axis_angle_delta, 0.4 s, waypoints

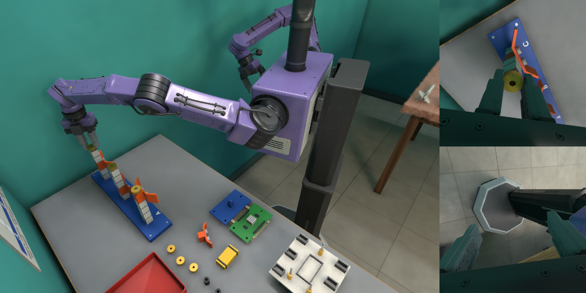R 255 -222 192, -49 -1 -87, -86 16 48, 94. L 643 411 189, 0 0 -100, -79 -61 0, 27. Base. Camera -142 796 758, 40 -65 -64, -87 -49 -6

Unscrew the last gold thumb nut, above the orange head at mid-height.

right position: 0.0 0.0 0.0
left position: 0.0 0.2 0.0; rotation: 0.02 0.01 -1.00 22.9; gripper: 3.8
base: 0.0 0.0 0.0
